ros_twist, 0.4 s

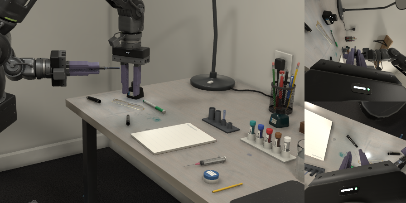R 346 -520 834, -1 -1 -100, 22 97 -1, 28. L 373 -393 890, 35 -94 0, -24 -9 97, 10. Camera -1156 -909 1348, 92 19 -33, 22 -98 3

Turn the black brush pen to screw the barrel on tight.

right_twist: {linear: {x: -0.080, y: 0.000, z: -0.076}, angular: {x: 0.01, y: 0.02, z: 1.04}}
right_gripper: {position: 0.028}
left_twist: {linear: {x: 0.000, y: 0.000, z: 0.000}, angular: {x: 0.00, y: 0.00, z: 0.00}}
left_gripper: {position: 0.007}
